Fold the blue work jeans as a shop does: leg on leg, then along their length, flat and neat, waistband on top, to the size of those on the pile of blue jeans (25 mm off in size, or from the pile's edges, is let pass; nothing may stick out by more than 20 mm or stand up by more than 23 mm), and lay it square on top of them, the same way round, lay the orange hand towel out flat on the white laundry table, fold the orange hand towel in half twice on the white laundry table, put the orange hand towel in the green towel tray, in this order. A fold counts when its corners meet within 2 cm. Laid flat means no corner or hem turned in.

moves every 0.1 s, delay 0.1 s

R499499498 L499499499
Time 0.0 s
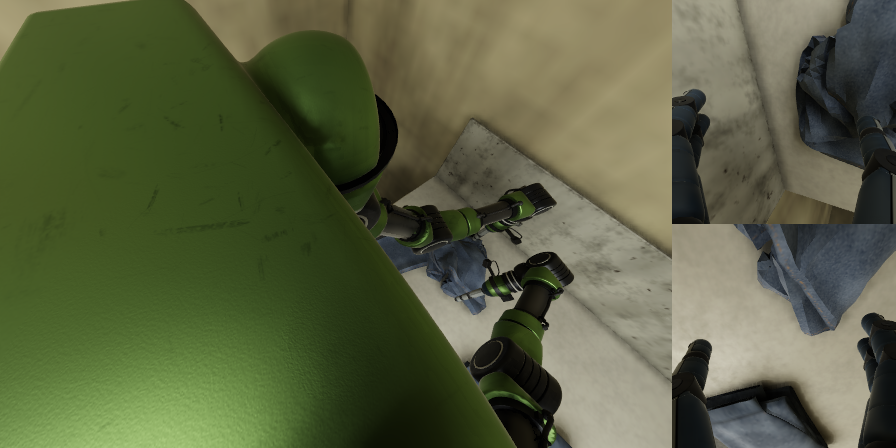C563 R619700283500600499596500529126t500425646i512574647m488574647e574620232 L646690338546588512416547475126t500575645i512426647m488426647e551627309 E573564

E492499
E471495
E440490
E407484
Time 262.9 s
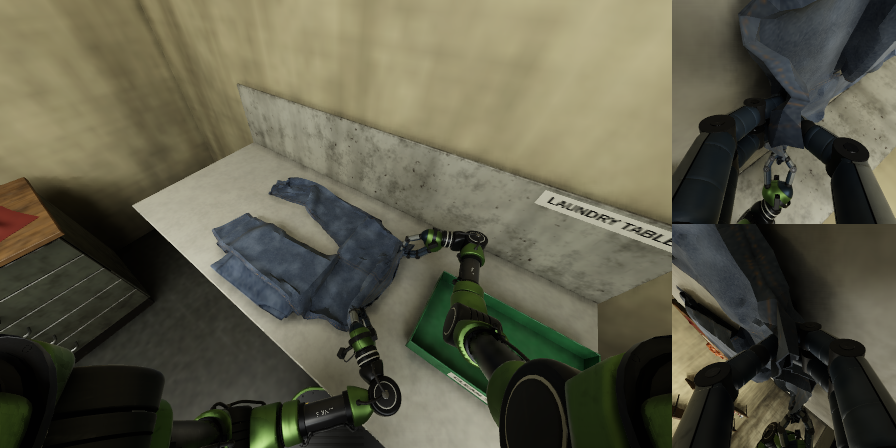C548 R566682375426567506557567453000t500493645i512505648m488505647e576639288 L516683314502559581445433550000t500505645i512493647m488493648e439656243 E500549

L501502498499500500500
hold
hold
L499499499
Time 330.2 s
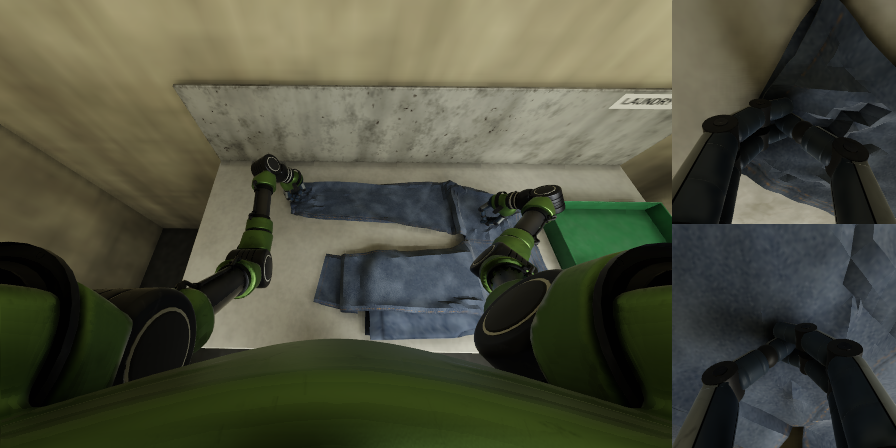C563 R648699357500600500565500424000t500501642i512500645m488502645e595630286 L453700385500600502589500545000t500501642i512499644m488499644e440641291 E500563

hold
L498501499
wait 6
L498501499
L497501499
L494501499
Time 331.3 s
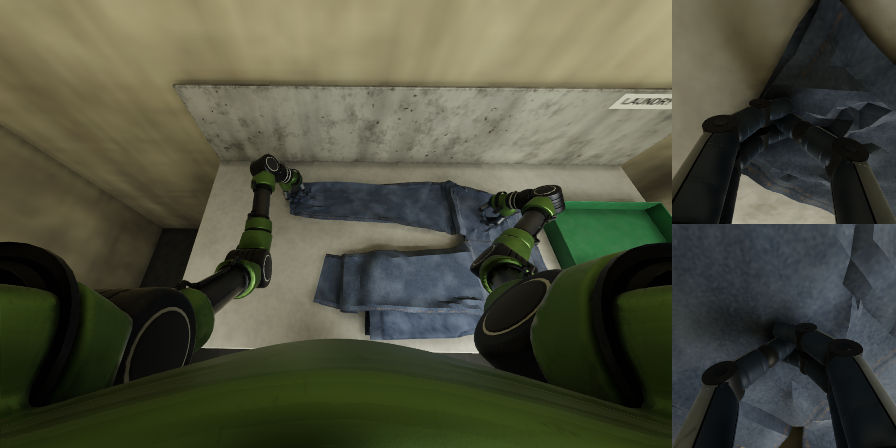C563 R648699357500600500565500424000t500501642i512500645m488502645e595630286 L453700385500600502590499545000t500501642i512499644m488499644e439641291 E500563

L491501499
L489501499
L488501499
L488501498
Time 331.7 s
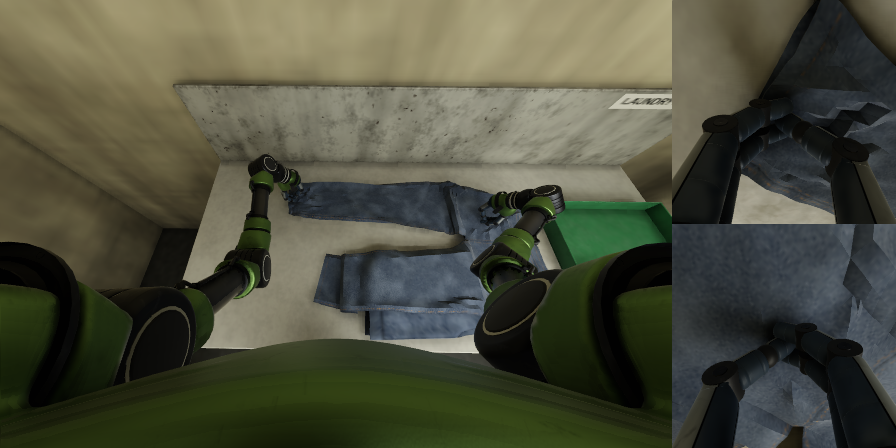C563 R648699357500600500565500424000t500501642i512500645m488502645e595630286 L451700385500600502589499545000t500501642i512499644m488499644e438641291 E500563

L488501498
L487501498
L487501498
L487501499
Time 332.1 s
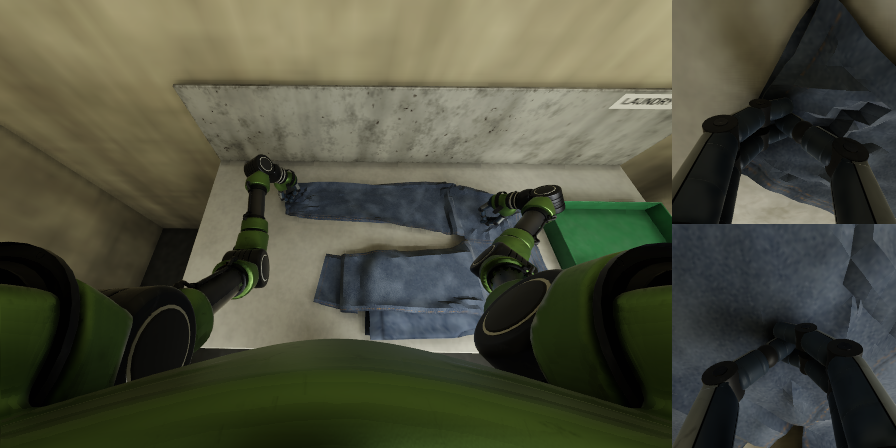C563 R648699357500600500565500424000t500501642i512500645m488502645e595630286 L447700384500600502590499545000t500501642i512499644m488499644e437641291 E500563

L488501499
L488501499499500500500
L487501498
L487501498
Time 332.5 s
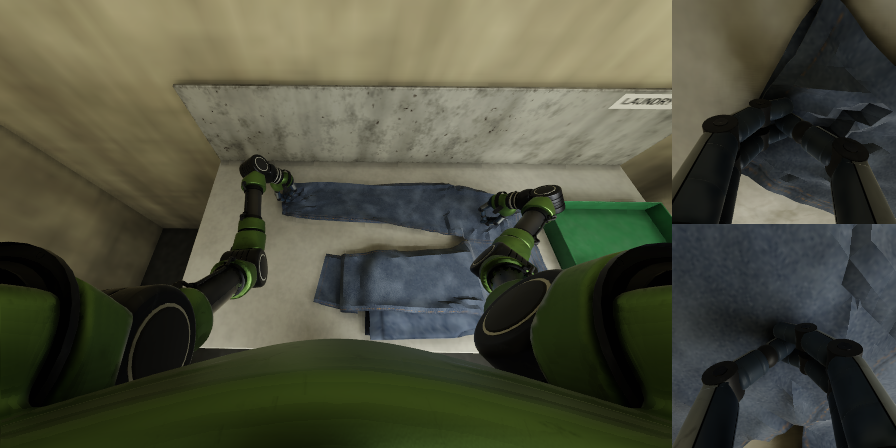C563 R648699357500600500565500424000t500501642i512500645m488502645e595630286 L444700384500600501590499545000t500501642i512499644m488499644e436641291 E500563

L487501498
L487501499
L487501499
L488501499
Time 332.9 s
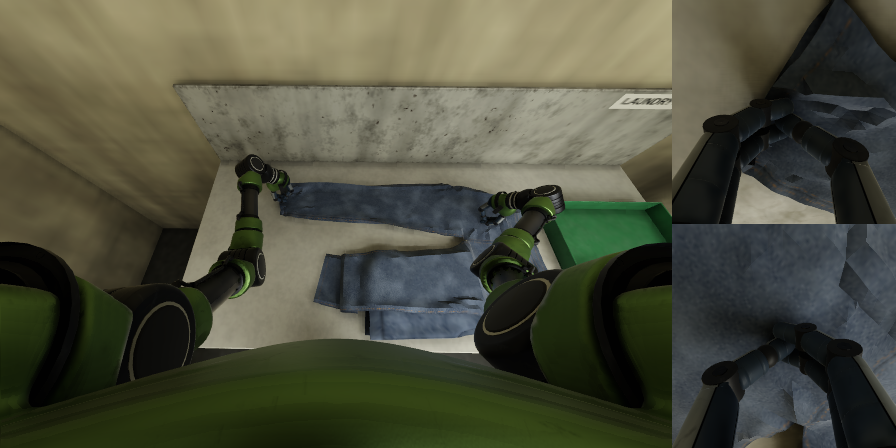C563 R648699358500600500565500424000t500501642i512500645m488502644e595630286 L440700384500600501590500544000t500501642i512500644m488499644e435641291 E500563

L489501499
L491501499500499500500
hold
hold
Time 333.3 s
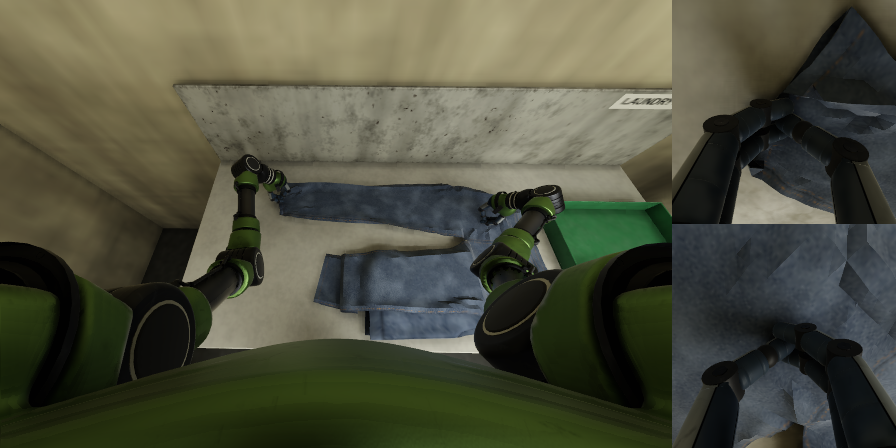C563 R648699358500600500565500424000t500501642i512499645m488501644e595630286 L437700384500600501590499545000t500501642i512500644m488499644e434641291 E500563

hold
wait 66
R499495498 L498495499
R499488498 L497488499500499501500t500483490
R499477499t500509494i500492495m500493496 L497477498500498501500t500491494i500506496m500507496
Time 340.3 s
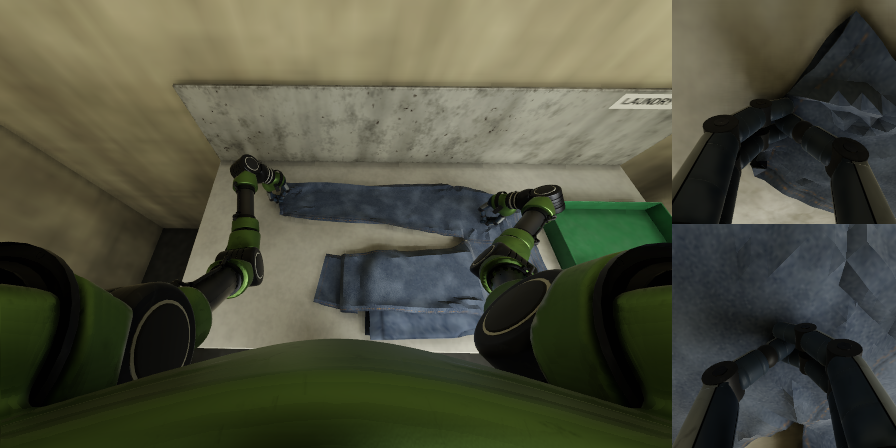C563 R647698357500600500565500424000t500501642i512500645m488502645e595630286 L437699383500600501589500545000t500501642i512499645m488499644e434641291 E500563

R497467499500500501500t500499500i500500499m500500499 L497469496501496501500t500501500i500499500m500499500
R493462497502503501500t500483503i500514501m500514502 L495466490502492500500t500517503i500485502m500485502
R488461495504507501500t500490503i500508501m500507502 L493467483504488499500t500510503i500492502m500492502
R483461494506511501500t500484503i500515502m500513502 L491468477506484498500t500516502i500485501m500486501
